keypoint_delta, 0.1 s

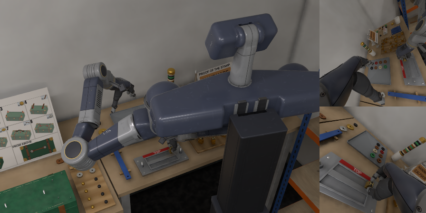R 57 1304 1205, 0 100 2, -41 -2 91, 9, tips 15 30 124, 15 64 126, 7 45 62, -10 43 56, -22 42 51. L -141 1042 1207, 0 100 0, -62 0 -79, 96, tips 15 12 123, 21 -106 124, 4 -106 125, -13 -107 122, -28 -104 102. Base. Camera 2147, 0 66 75, 100 0 0

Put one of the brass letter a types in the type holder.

R500500500502500496498500504t500500500i500499500m500497506r500498506l501497504 L500500500 B500500500
